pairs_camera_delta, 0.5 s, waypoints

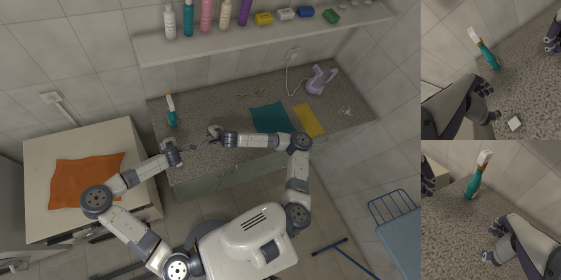R -1 -3 1198, -19 45 87, -34 -87 37, 46, tips 15 16 124, 21 77 125, 4 77 125, -12 78 121, -27 80 109. L -185 51 1153, 0 39 92, 34 86 -37, 46, tips 15 -16 125, 21 -77 125, 4 -77 125, -12 -78 122, -27 -80 109. Base. Camera 1196, 10 -42 -90

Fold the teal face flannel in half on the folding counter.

R: position x=+0 y=+0 z=+1 grip=+1 thumb thumb_x=+0 thumb_y=+0 thumb_z=+0 index index_x=+0 index_y=+0 index_z=+0 middle middle_x=+0 middle_y=+0 middle_z=+0 ring ring_x=+0 ring_y=+0 ring_z=+0 little little_x=+0 little_y=+0 little_z=+0 | L: position x=+0 y=+0 z=+0 grip=+1 thumb thumb_x=+0 thumb_y=+0 thumb_z=+0 index index_x=+0 index_y=+0 index_z=+0 middle middle_x=+0 middle_y=+1 middle_z=+0 ring ring_x=+0 ring_y=+0 ring_z=+0 little little_x=+0 little_y=+0 little_z=+0 | base forward=+0 left=-163 turn_left=+0.0
